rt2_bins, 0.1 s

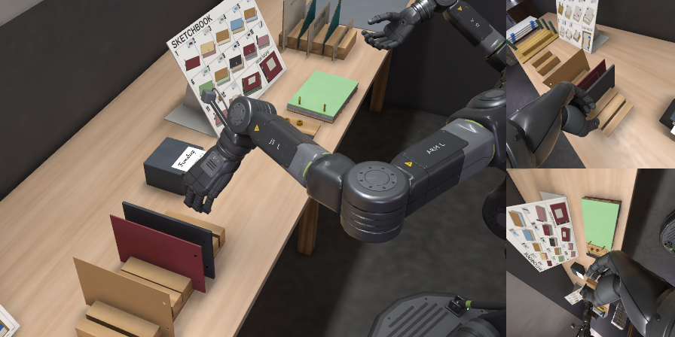R 566 -92 256, 24 95 20, 22 15 -96, 24, tips 15 28 124, 21 66 125, 4 66 125, -13 66 121, -28 69 109. L 390 613 193, 31 -15 -94, 3 -99 16, 18, tips 15 -30 124, 21 -64 125, 4 -63 125, -12 -64 122, -27 -67 109. Base. Camera -339 1087 1016, 58 -48 -66, -64 -77 0

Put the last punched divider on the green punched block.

0 128 128 128 128 128 128 192 128 128 128 128 128 128 128 128 128 128 128 128 128 128 128 124 147 128 134 126 133 209 128 128 128 128 128 128 128 128 128 128 128 128 128 128 128 128 128 128
